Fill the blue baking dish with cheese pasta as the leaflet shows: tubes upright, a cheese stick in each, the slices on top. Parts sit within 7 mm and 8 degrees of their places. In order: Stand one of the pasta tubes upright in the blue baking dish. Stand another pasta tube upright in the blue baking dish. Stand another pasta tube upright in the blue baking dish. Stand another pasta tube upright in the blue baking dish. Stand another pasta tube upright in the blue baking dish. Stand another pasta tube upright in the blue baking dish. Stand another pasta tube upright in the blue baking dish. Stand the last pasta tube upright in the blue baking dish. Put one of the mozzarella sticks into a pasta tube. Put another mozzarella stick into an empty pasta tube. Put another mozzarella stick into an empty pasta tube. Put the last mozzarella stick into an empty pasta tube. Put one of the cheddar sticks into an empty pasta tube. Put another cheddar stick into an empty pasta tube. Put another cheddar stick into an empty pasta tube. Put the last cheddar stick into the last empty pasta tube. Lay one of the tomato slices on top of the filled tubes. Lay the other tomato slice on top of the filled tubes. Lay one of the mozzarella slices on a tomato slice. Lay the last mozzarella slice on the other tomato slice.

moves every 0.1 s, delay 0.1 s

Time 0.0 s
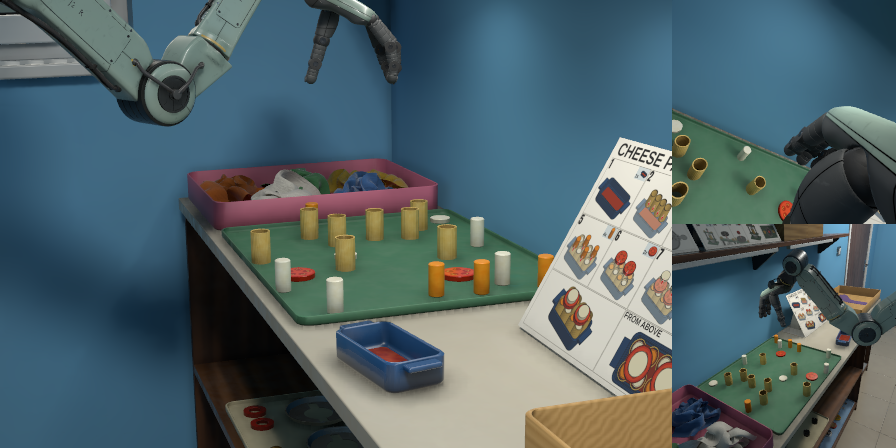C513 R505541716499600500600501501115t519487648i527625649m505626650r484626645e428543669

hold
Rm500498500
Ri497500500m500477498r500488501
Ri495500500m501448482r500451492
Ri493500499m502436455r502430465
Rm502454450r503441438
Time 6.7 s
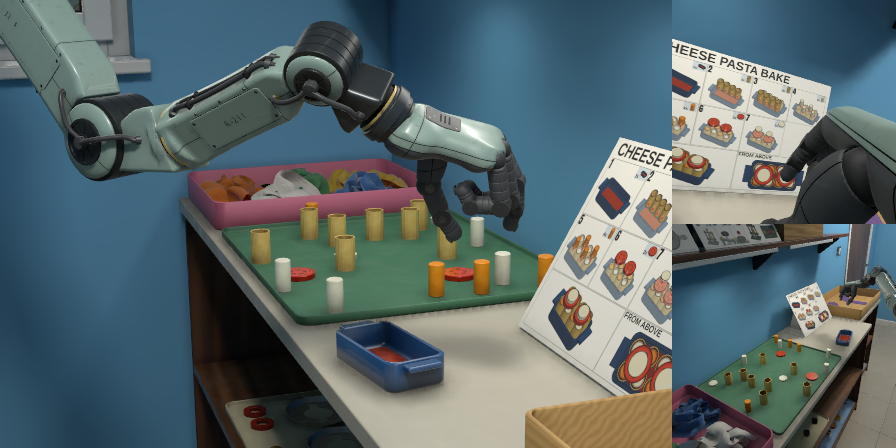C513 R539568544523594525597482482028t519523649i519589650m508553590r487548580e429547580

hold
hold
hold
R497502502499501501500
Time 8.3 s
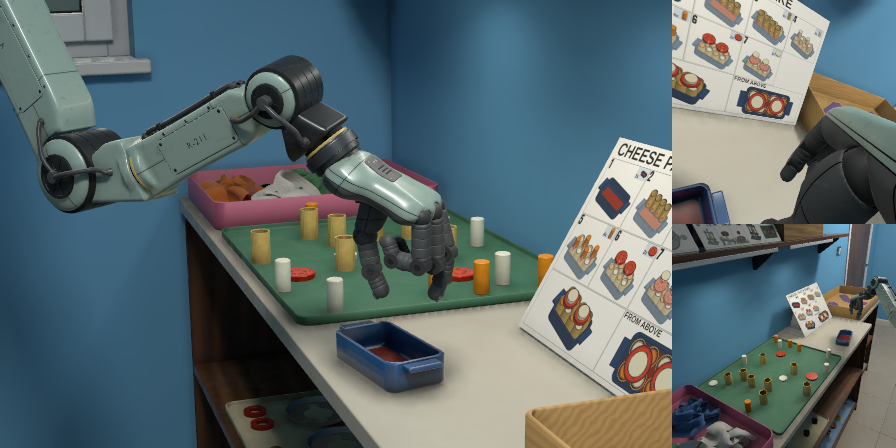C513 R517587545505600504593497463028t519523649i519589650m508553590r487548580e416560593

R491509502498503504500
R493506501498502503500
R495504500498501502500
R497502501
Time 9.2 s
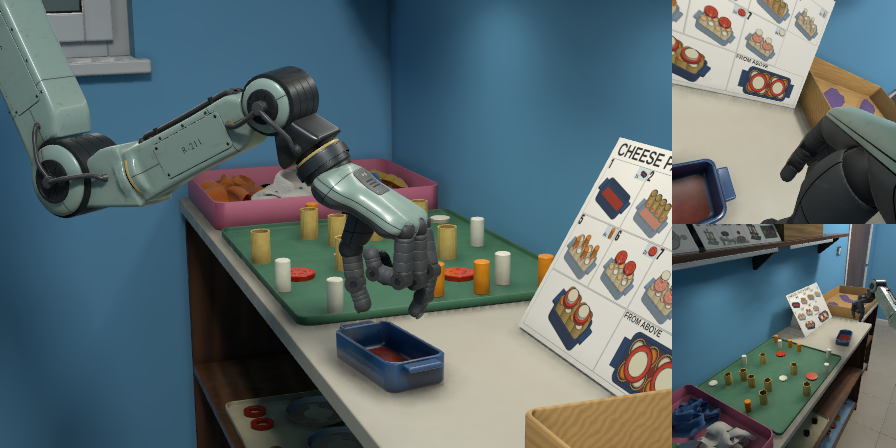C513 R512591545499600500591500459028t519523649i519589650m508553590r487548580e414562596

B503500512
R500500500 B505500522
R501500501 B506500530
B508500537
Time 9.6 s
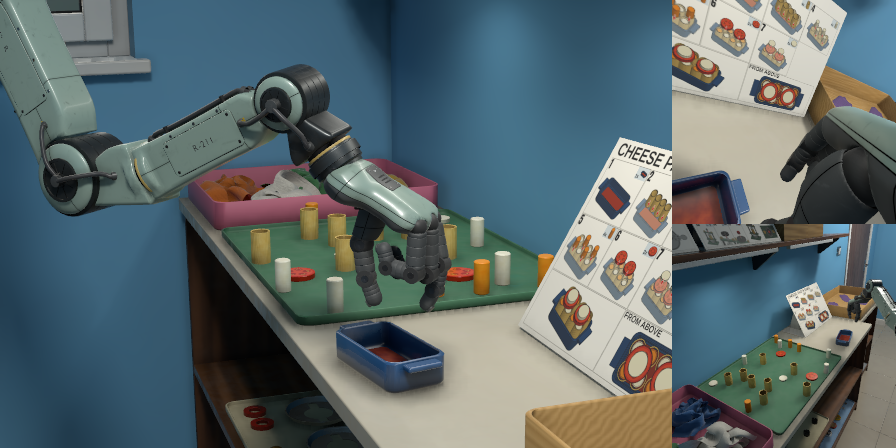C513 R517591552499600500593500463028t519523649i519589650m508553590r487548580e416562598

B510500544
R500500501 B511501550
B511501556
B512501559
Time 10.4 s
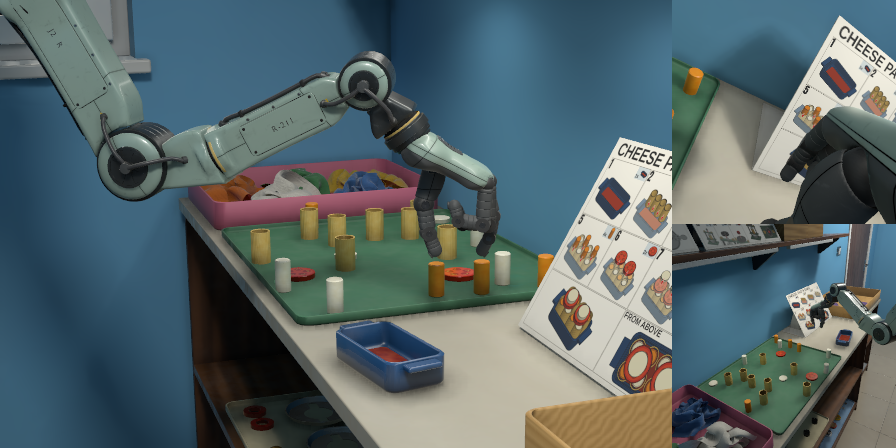C513 R541591613499600500600501496028t519523649i519589650m508553590r487548580e429562621

B513501561
B512501558
B512501554
B511501549
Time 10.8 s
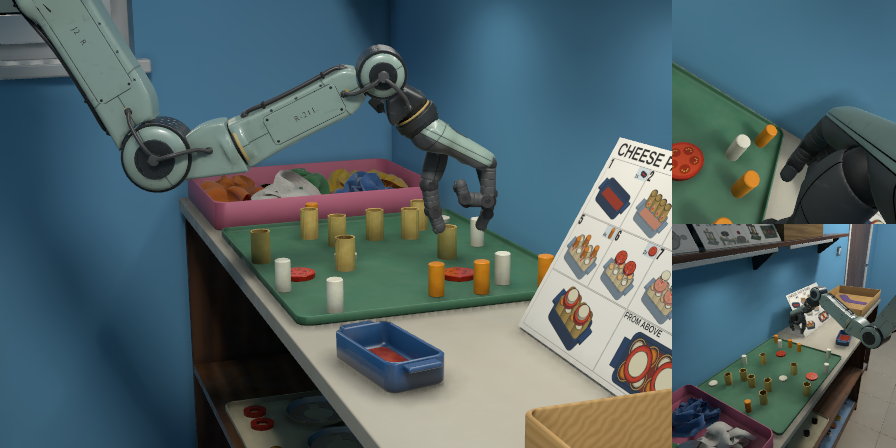C513 R545591649499600499599501515028t519523649i519589650m508553590r487548580e434562636

B509501542
B508500535
B506500528
R500499498 B504500521
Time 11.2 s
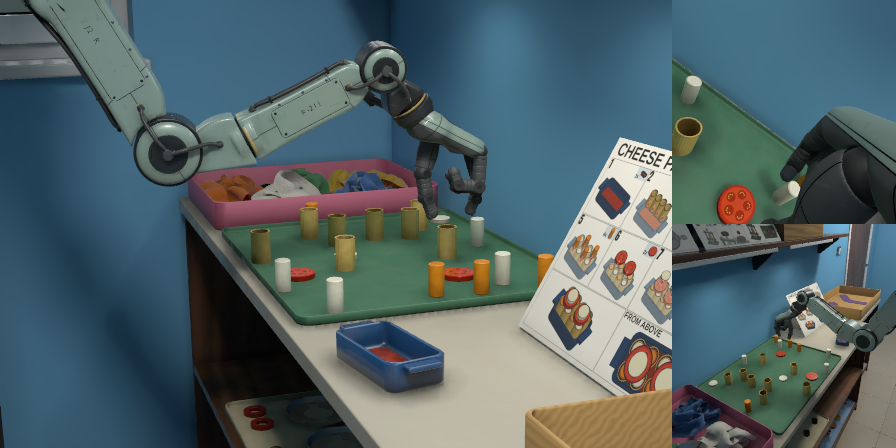C513 R544591672500600499596501527028t519523649i519589650m508553590r487548580e435562647

B502500512
R500500498
hold
hold
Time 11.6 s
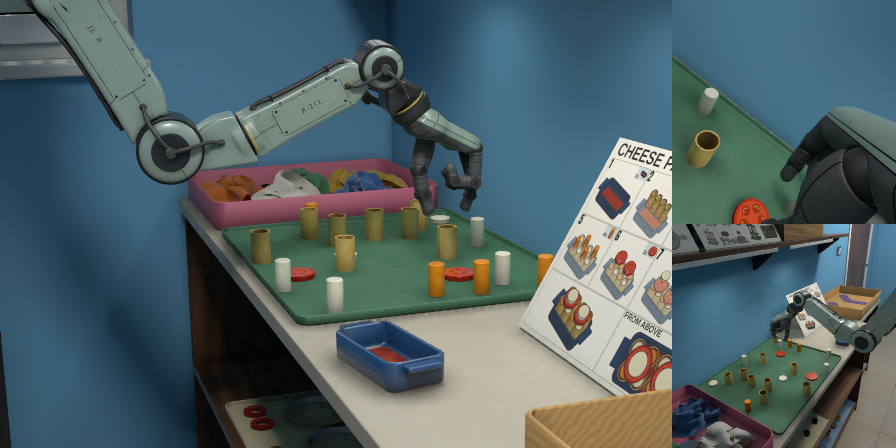C513 R543591678500600499595501530028t519523649i519589650m508553590r487548580e435562650

hold
hold
R501501505t500498500i500502500
R502502511500501500500
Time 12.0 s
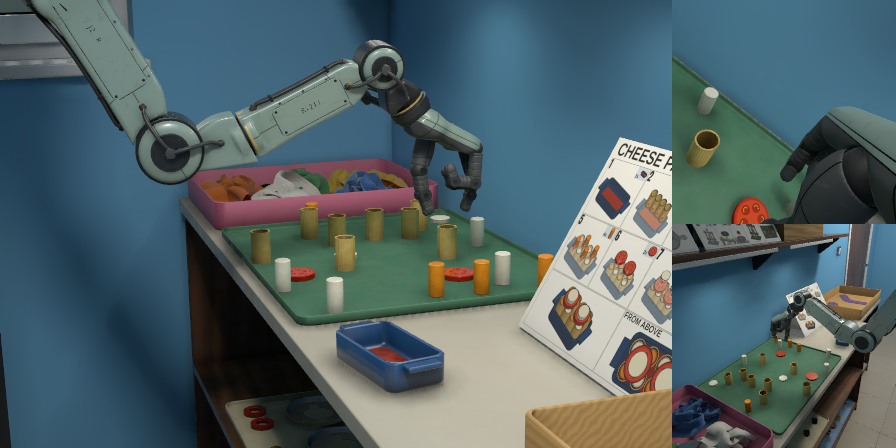C513 R543591678500600499595501530028t519523649i519589650m508553590r487548580e435562650

R502503518500502500500
R502503523500502500500
R504504529500502500500
R505504533500503500500
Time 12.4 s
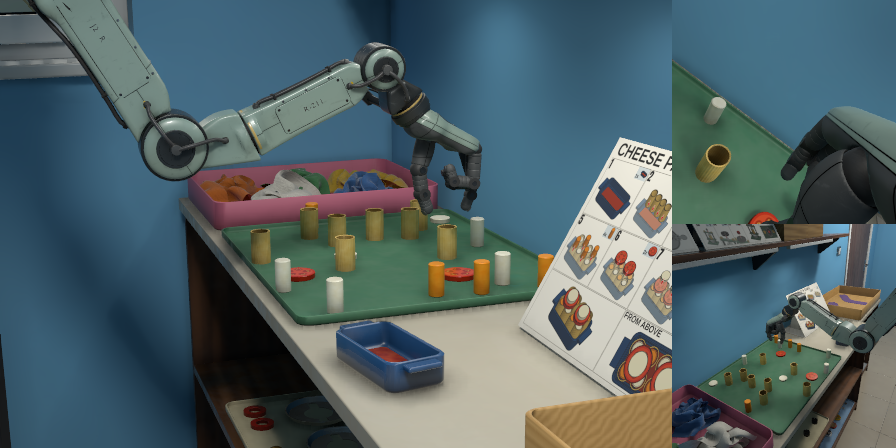C513 R544592686499600499596501528031t519522649i520591650m508553590r487548580e436561653

R505505534500503500500
R504505532500502499500
R504505528500502499500
R503507522501502500500
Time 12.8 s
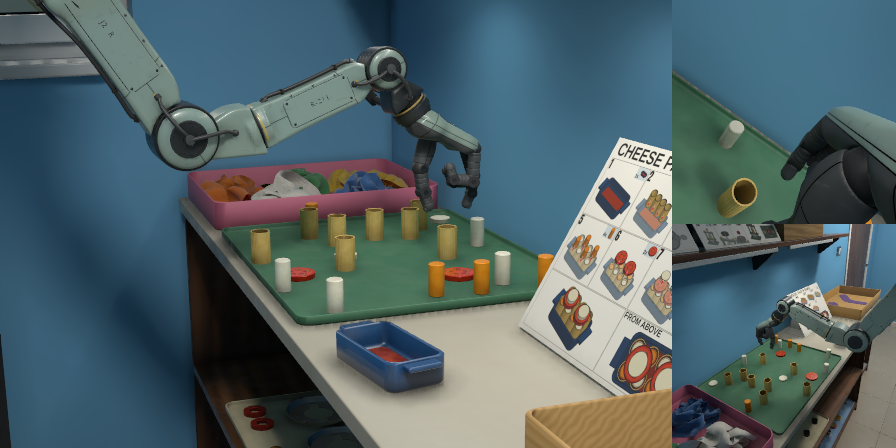C513 R546595701499600499597501524031t519522649i520591650m508553590r487548580e439559660

R502509514
R501511507
R500510502
R499508500
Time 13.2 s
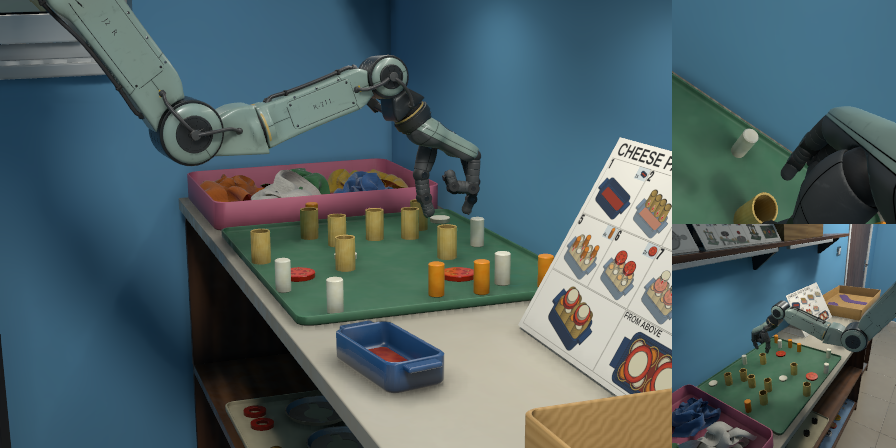C513 R546599706499600500597501522031t519522649i520591650m508553590r487548580e440558663

R499505500
hold
hold
R500504499
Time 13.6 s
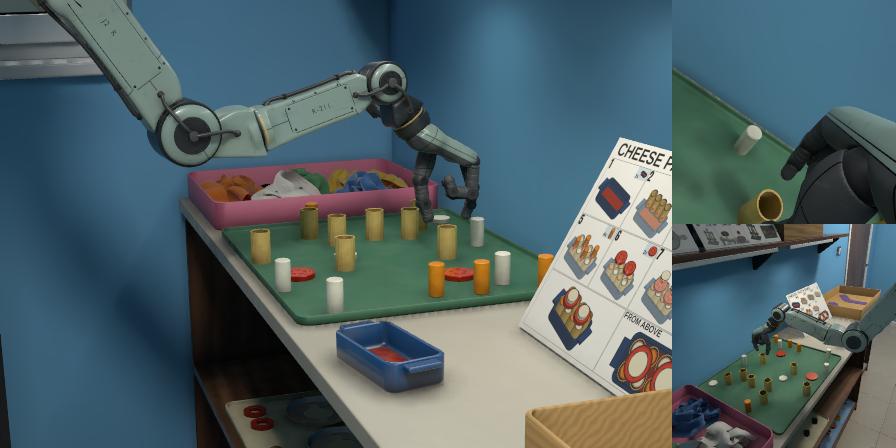C513 R546601707499600500597501523031t519522649i520591650m508553590r487548580e439558662

R500510499
R500513499
R500513500
R500511500500501499500
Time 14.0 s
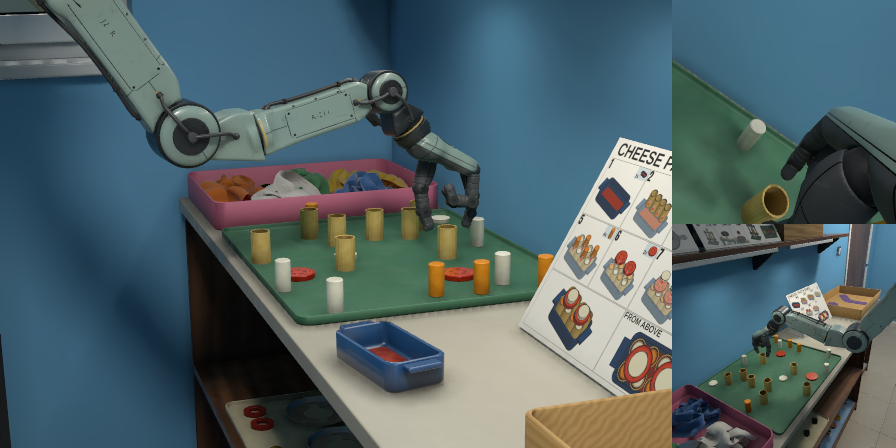C513 R546605706499600500597501523031t519522649i520591650m508553590r487548580e439558662

R501508500
R500505500
hold
hold
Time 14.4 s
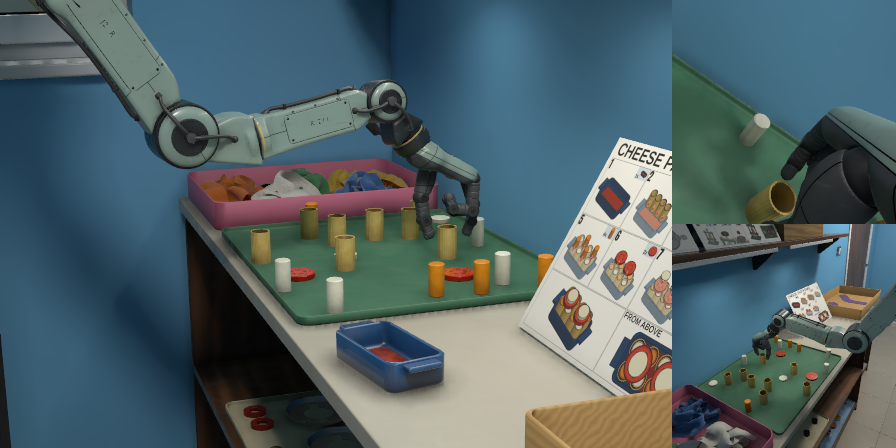C513 R546608706500600500598500522031t519522649i520591650m508553590r487548580e438559662

hold
Rt500504500i500497500
Rt500506500i500496500
Ri500496500
Rt500505500i500496500
Rt500504500i500496500
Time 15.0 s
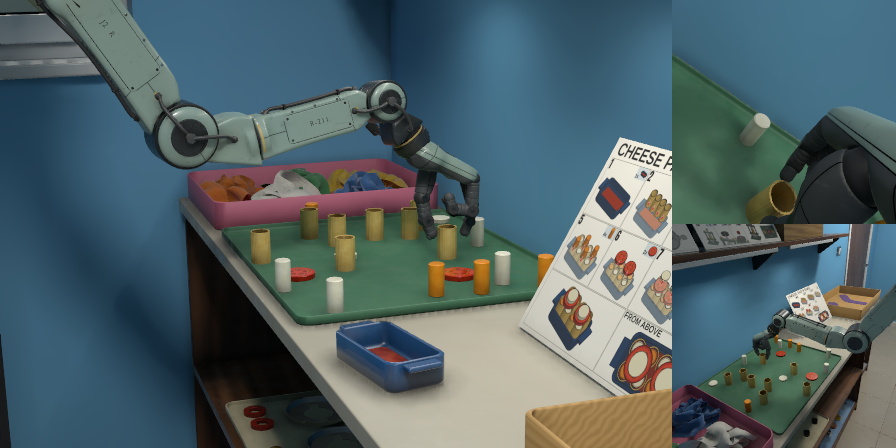C513 R546608706500600500598500522023t519527649i520587650m508552590r487548580e438559662

Rt500504500i500496500
Rt500504500i500496500
Rt500504500i500496500
Rt500504500i500496500
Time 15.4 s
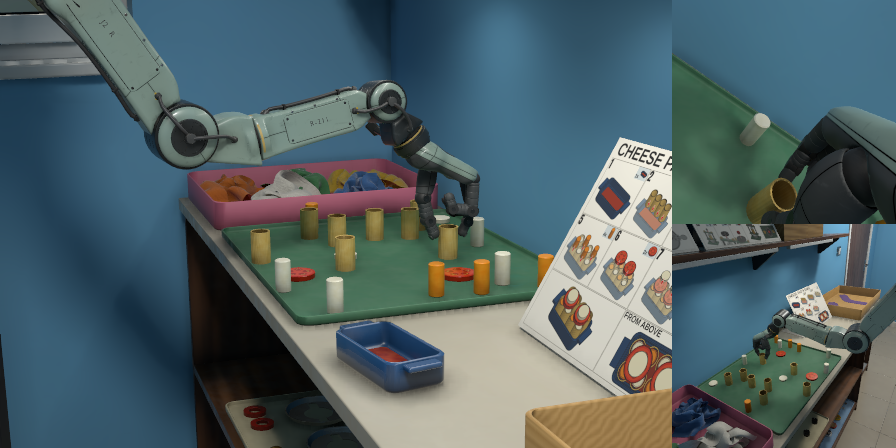C513 R546608706500600500598500522017t520532649i520583650m508552590r487548580e438559662

Rt500500499i500501500
Rt500504499i500497499m500500499r500500499
Rt500507498i501493498m500500496r500500497
Rt500510498i501490498r500500496
Rt501509498m500500496
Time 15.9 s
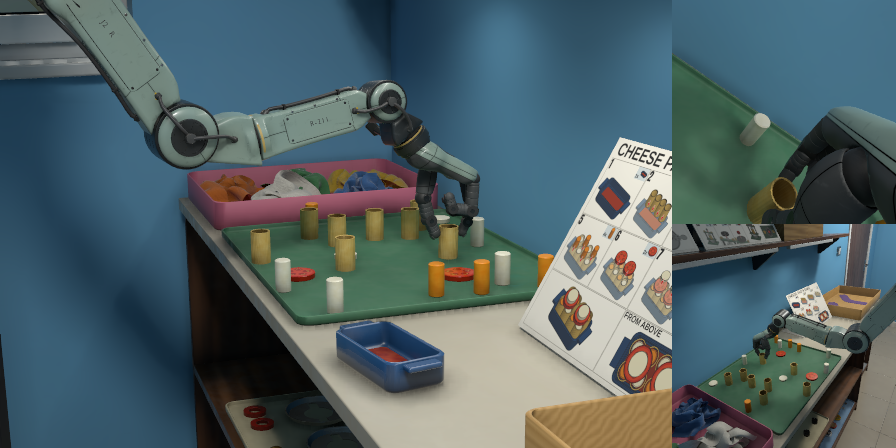C513 R546608706500600500598500522015t520533648i520582650m508553588r487548579e438559662

Rm500500496r500500497
Rm500500496r500500497
Rm500500496r500500497
Rm500500496r500500497
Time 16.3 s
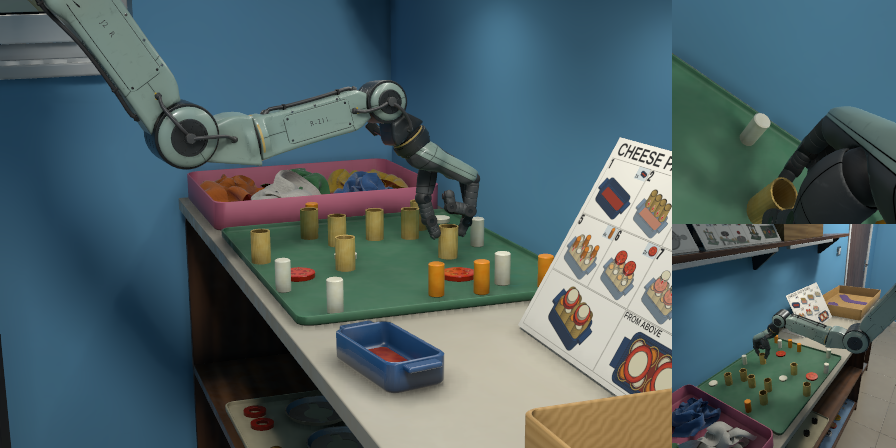C513 R546608706500600500598500522014t520534648i520581650m508553583r487549574e438559662

Rm500500496r500501497
R500497499
R500491499m500501497r500501497
R500485499
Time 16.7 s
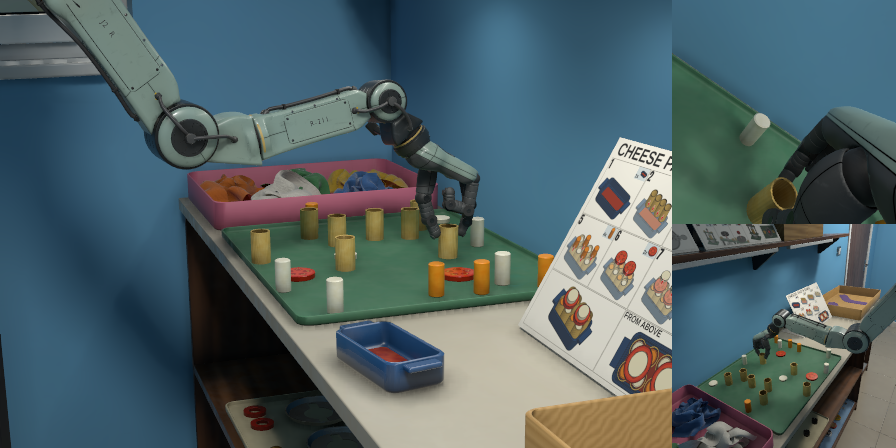C513 R546608706500600500598500522014t520534648i520581650m508553578r487549571e438559662

R500479499
R500473498r500502499
R500467497
R499469491
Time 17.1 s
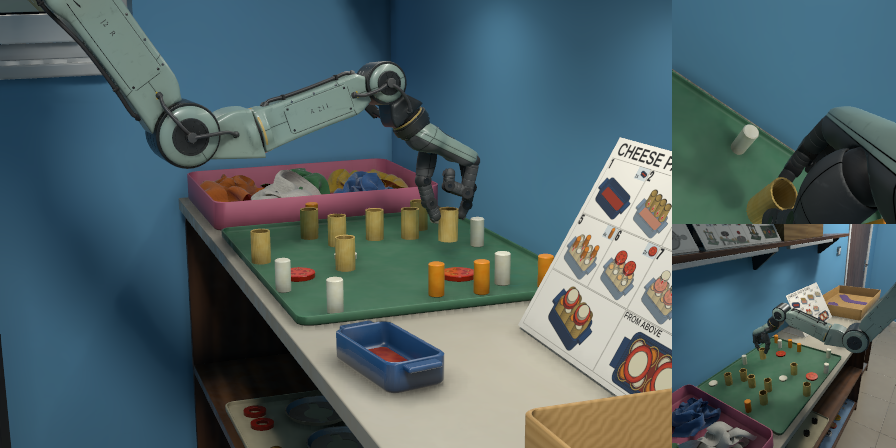C513 R546599705500600500598500522014t520534648i520581650m508554576r487550568e439558662

R497476482499501501500
R494486472500502501500
R493494464500502501500
R492499459500502500500
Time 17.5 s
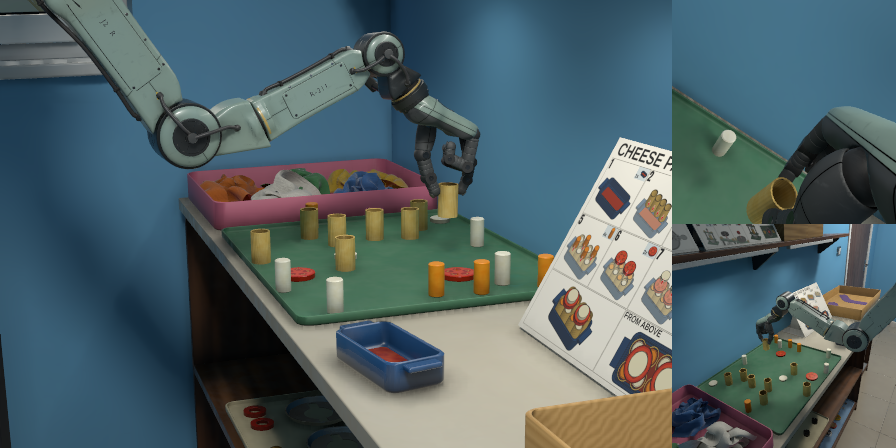C513 R545588698500600500598500520014t520534648i520581650m508554576r487552568e439559660

R491500458500502500500
R491500457499503501500
R492500456499503501500
R492501457500502501500
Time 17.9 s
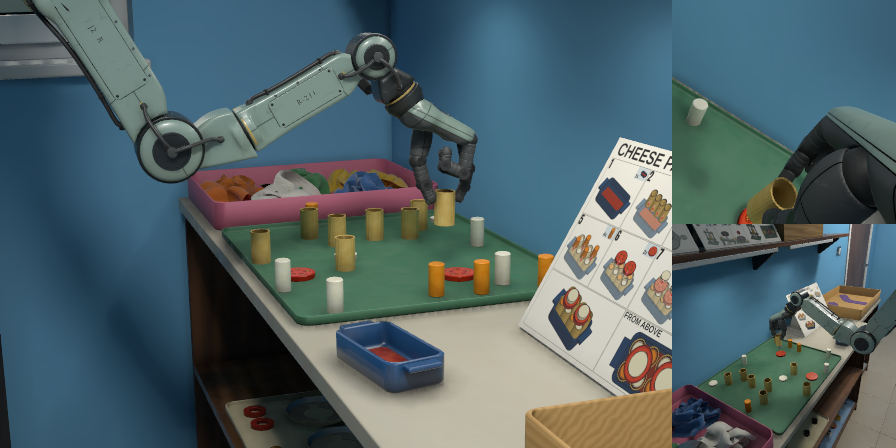C513 R542587679500600500599500517014t520534648i520581650m508554576r487552568e434562652

R493500458500502500500
R492500458499503500500
R492500458499503501500
R492500458500503501500
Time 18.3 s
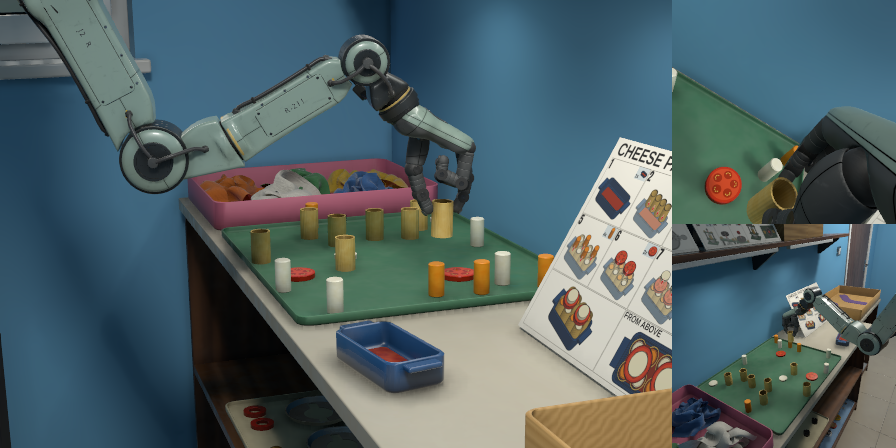C513 R539588659500600500599500513014t520534648i520581650m508554576r487552568e430565645

R493501457500503500500
R493501457499502500500
R492500457499502500500
R492499458500503500500
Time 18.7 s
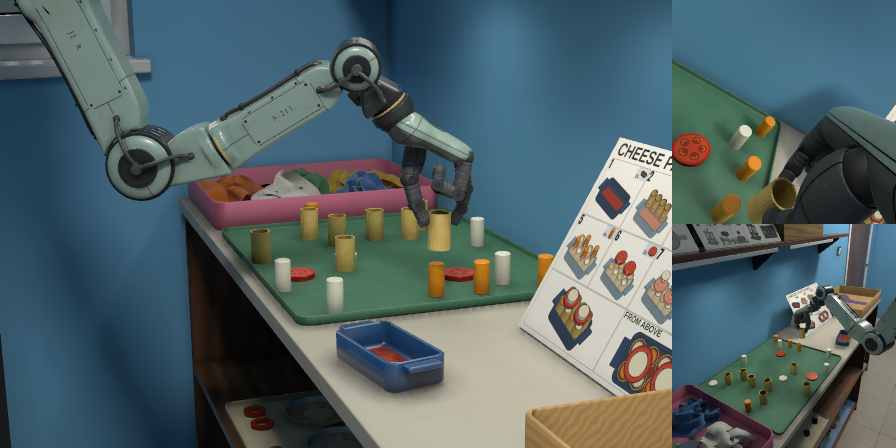C513 R536588640500600500600500509014t520534648i520581650m508554576r487552568e427566639

R492499458500503501500
R492499458499502501500
R492500457499502500500
R492501457500503500500
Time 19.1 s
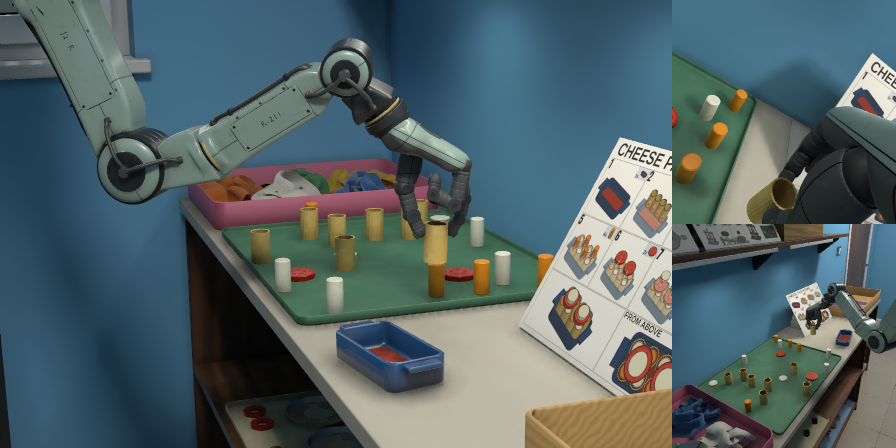C513 R533587621499600500600501505014t520534648i520581650m508554576r487552568e426566633

R493500458500503500500
R493499457499503500500
R492499457499503500500
R492499458
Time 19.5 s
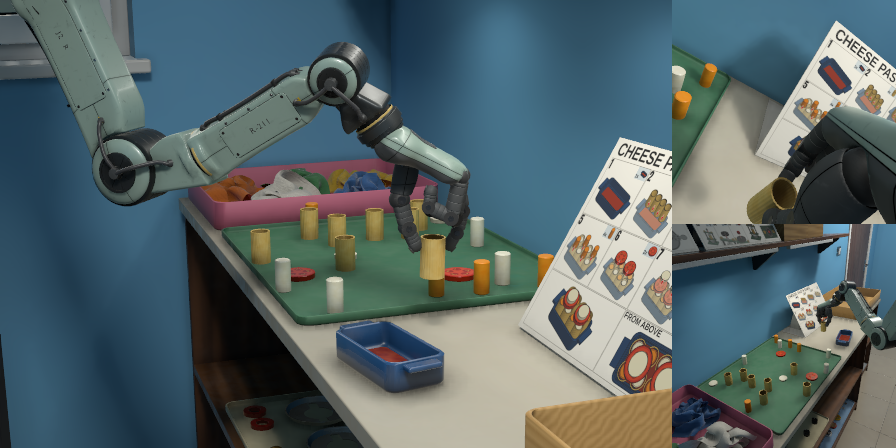C513 R530588602499600500600501501014t520534648i520581650m508554576r487552568e426565627

R492500458500502501500
R493500458500503500500
R493499458499503500500
R492499459499503500500
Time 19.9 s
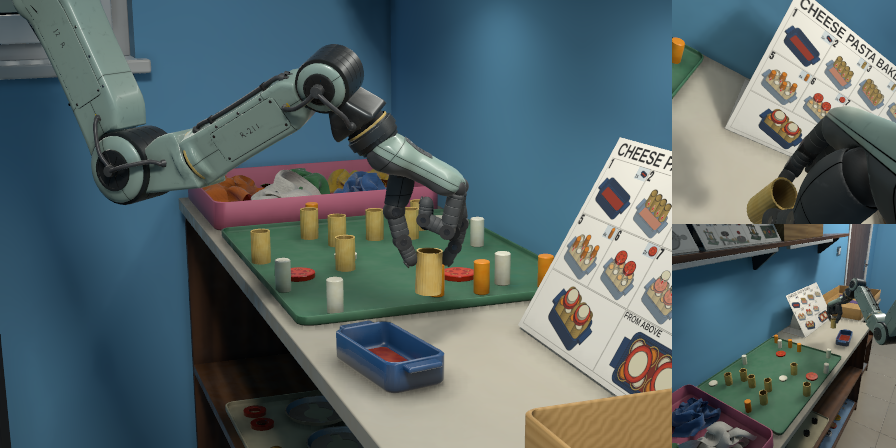C513 R527588582499600500600501498014t520534648i520581650m508554576r487552568e428563619

R492498463
R493501469499502500500
R495505477
R497510487500501500500
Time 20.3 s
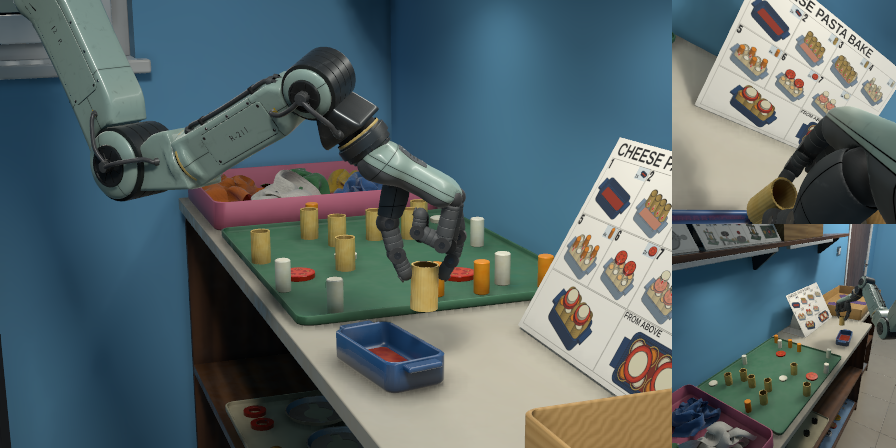C513 R524587566499600500600501494014t520534648i520581650m508554576r487552568e429560612

R499513495
R500513499
R500511501
R499508501
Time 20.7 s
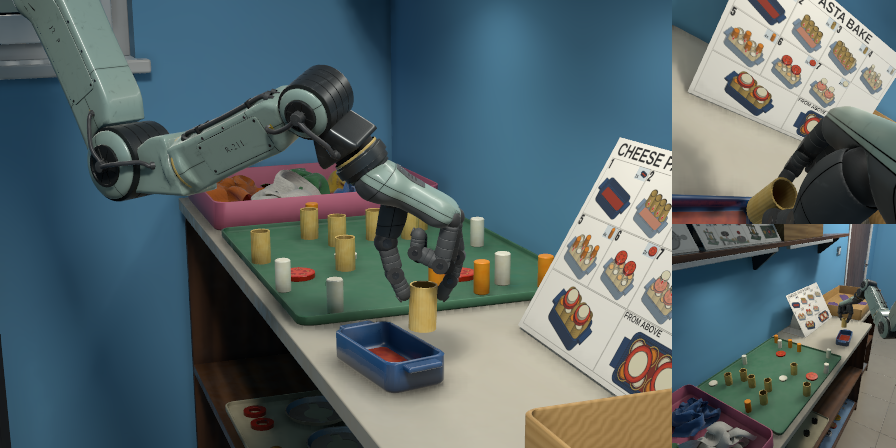C513 R523593562499600500600501493014t520534648i520581650m508554576r487552568e428560611

hold
hold
hold
R500506501500500499500
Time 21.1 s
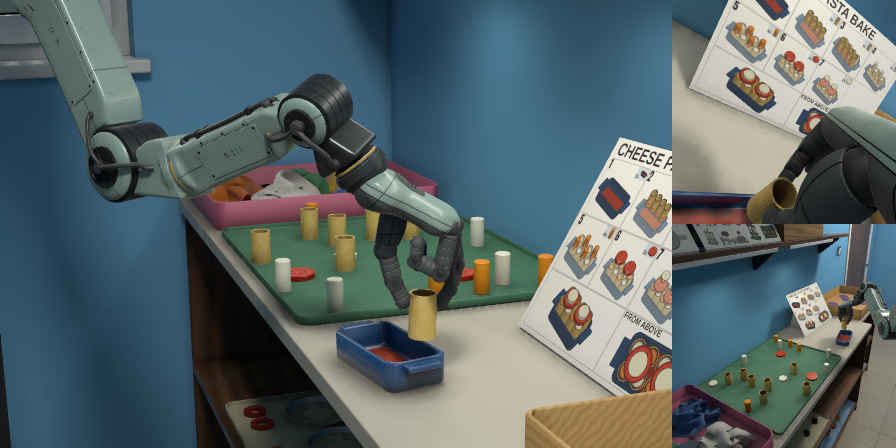C513 R523595562499600500600501493014t520534648i520581650m508554576r487552568e428561611

R500511501500501497500
R499513500
R500512500500500498500
R500512500
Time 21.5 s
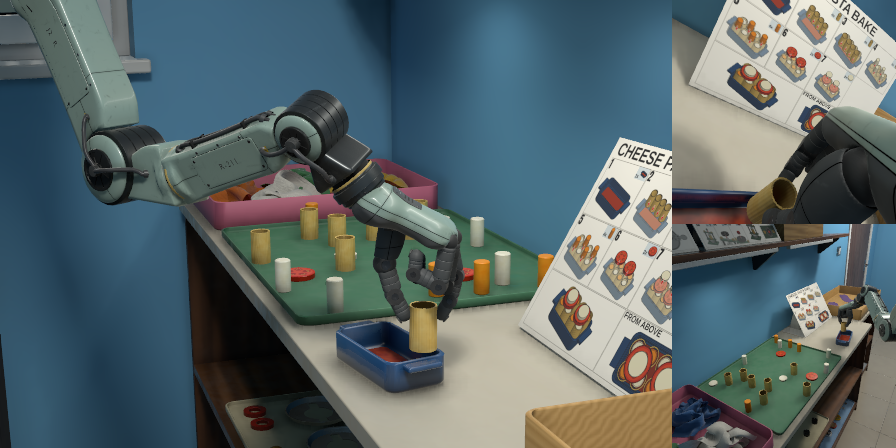C513 R523599562502600500600498492014t520534648i520581650m508554576r487552568e426562612

R500513500
R500513500
R500511500
R500508499
